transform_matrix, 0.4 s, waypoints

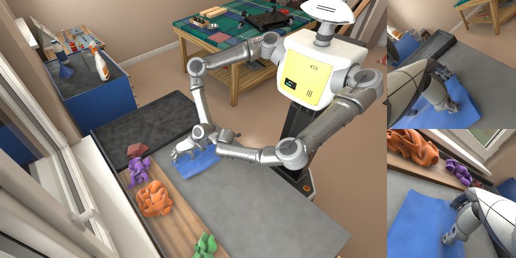R 674 -251 18, 2 -1 -100, 87 -50 2, 80, tips 11 3 135, 25 98 136, 6 100 135, -11 97 131. L 473 -206 18, 0 -1 -100, 10 99 -1, 70, tips 12 -11 135, 24 -96 136, 7 -100 135, -12 -100 131. Base. Camera 1027 448 1061, -37 -59 -72, -81 59 -7
right matrix: 0.497 0.868 0.019 0.674 0.868 -0.497 -0.007 -0.251 0.003 0.020 -1.000 0.018; gripper: 0.080; thumb: 0.011 0.003 0.135; index: 0.025 0.098 0.136; middle: 0.006 0.100 0.135; ring: -0.011 0.097 0.131
left matrix: -0.995 0.100 0.002 0.473 0.100 0.995 -0.015 -0.206 -0.003 -0.014 -1.000 0.018; gripper: 0.070; thumb: 0.012 -0.011 0.135; index: 0.024 -0.096 0.136; middle: 0.007 -0.100 0.135; ring: -0.012 -0.100 0.131
base: 0.000 0.000 0.000

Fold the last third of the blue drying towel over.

right matrix: 0.497 0.868 0.020 0.678 0.868 -0.497 -0.008 -0.254 0.003 0.021 -1.000 0.014; gripper: 0.086; thumb: 0.010 -0.001 0.134; index: 0.025 0.104 0.135; middle: 0.006 0.104 0.135; ring: -0.011 0.105 0.131
left matrix: -0.995 0.101 -0.001 0.473 0.101 0.995 -0.019 -0.209 -0.001 -0.019 -1.000 0.014; gripper: 0.086; thumb: 0.010 0.002 0.134; index: 0.025 -0.106 0.136; middle: 0.007 -0.107 0.135; ring: -0.012 -0.107 0.131
